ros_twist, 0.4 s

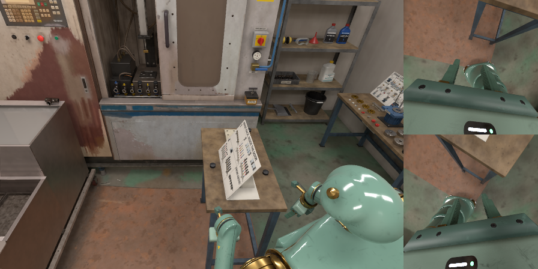R 317 -196 1026, 32 12 -94, 37 -93 0, 50. L 325 169 1033, 32 -13 -94, -38 -93 0, 50. Base. Camera -126 499 1991, 71 -35 -61, -42 -91 3

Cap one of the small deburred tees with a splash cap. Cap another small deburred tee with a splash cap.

right_twist: {linear: {x: 0.006, y: -0.011, z: -0.006}, angular: {x: 0.01, y: 0.00, z: 0.00}}
right_gripper: {position: 0.050}
left_twist: {linear: {x: 0.006, y: -0.011, z: -0.002}, angular: {x: 0.01, y: 0.00, z: 0.00}}
left_gripper: {position: 0.050}
cmd_vel: {linear: {x: -0.062, y: -0.198}, angular: {z: 0.103}}
